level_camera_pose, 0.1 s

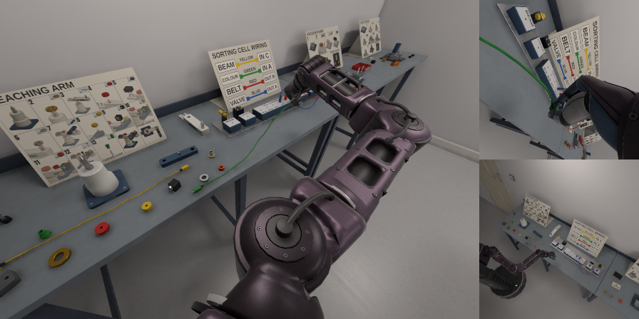R 214 325 646, 46 84 30, -56 0 83, 2, tips 14 28 104, 14 47 106, 5 37 53, -8 35 48, -18 34 43. Base. Head -68 44. Camera 496, 0 70 72, 100 0 0
R554581411546584530444500583002t500500500i500500500m500500500r500500500l500500500 B500500500 E500500

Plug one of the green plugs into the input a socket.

R554577412544585529446500584000t503518493i504482492m500501499l500501499
